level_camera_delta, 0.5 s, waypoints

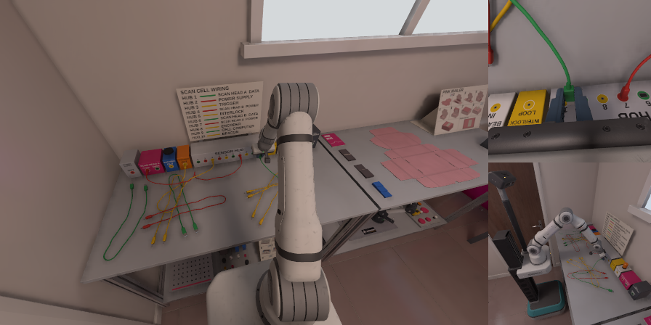R 88 656 727, -8 90 42, -98 1 -21, 14. Base. Camera 727, 0 70 72, 100 0 0

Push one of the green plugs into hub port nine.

R475524509501497501486 B500500500
